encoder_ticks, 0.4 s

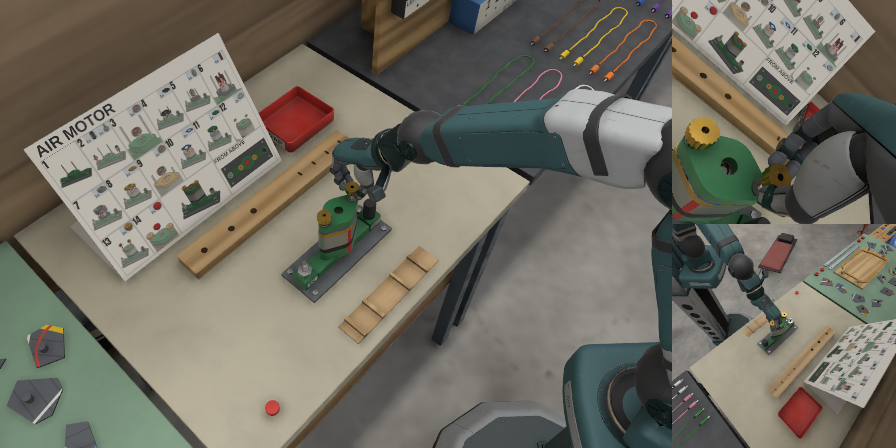R joints 46 19 109 14 1, 465 -398 173, 2 -2 -100, 69 -73 3, 17, tips 15 30 124, 21 62 125, 4 62 125. Torso joints 630. Base. Camera 514 238 964, -2 -58 -82, -100 3 0
2572,2259,3286,2207,2055,17,15,30,124,21,62,125,4,62,125,630,0,0,2048

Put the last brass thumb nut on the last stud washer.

2571,2263,3286,2204,2055,2,16,44,120,20,53,122,4,57,123,630,0,0,2048
